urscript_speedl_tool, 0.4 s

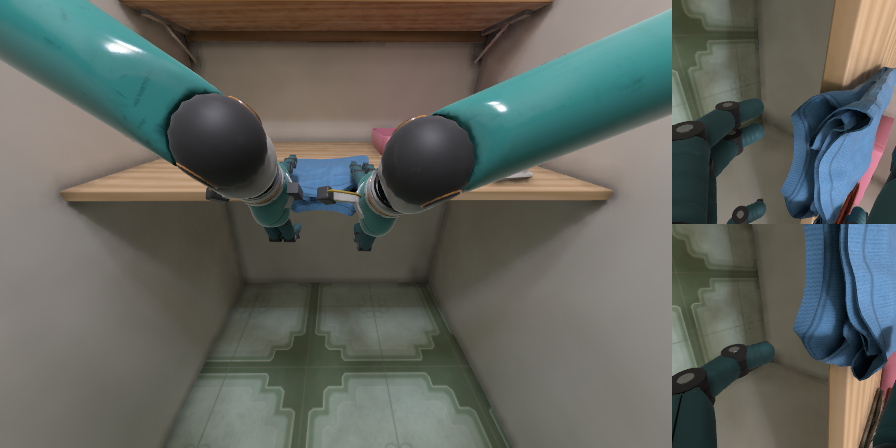R 41 190 376, -15 62 77, 3 -78 63, 99, tips 0 -16 136, 12 100 131, -12 100 131. L -82 179 379, 5 63 77, 2 -77 63, 108, tips 0 100 130, 12 -25 147, -12 -25 147. Base. Head 2 28. Camera 953, 0 47 88, 100 0 0

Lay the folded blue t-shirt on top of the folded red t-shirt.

speedl(in_tool([-0.003, 0.021, 0.045, 0.00, 0.00, 0.00]), a=5) # right
rq_move(56) # right
set_thumb([0.000, 0.003, -0.002]) # right
set_index([0.000, 0.000, 0.000]) # right
set_middle([0.000, 0.000, 0.000]) # right
speedl(in_tool([0.004, 0.026, 0.034, 0.00, 0.00, 0.00]), a=5) # left
rq_move(37) # left
set_thumb([0.000, 0.000, 0.000]) # left
set_index([0.000, 0.000, 0.000]) # left
set_middle([0.000, 0.000, 0.000]) # left
set_base([0.000, 0.000, 0.000])
set_head([0.00, 0.00])
